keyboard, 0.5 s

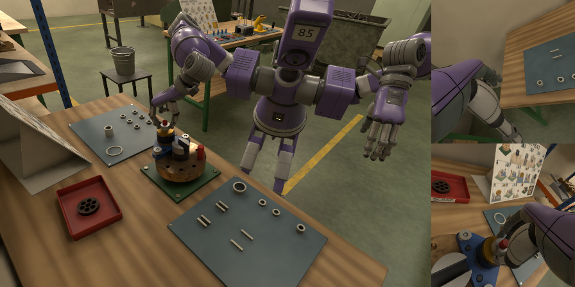R -130 451 687, 1 100 -1, -100 1 9, 24, tips 15 27 124, 23 66 125, 6 66 125, -10 42 56. L 417 348 515, 0 100 0, 34 0 94, 96, tips 15 12 123, 21 -106 124, 4 -106 125, -13 -107 122. Base. Camera 604, 5 60 80, 100 -8 0

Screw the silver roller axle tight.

R> a1 e21 z4 thumb -3 -21 5 index 1 11 3 middle 1 12 4 ring 0 -1 1
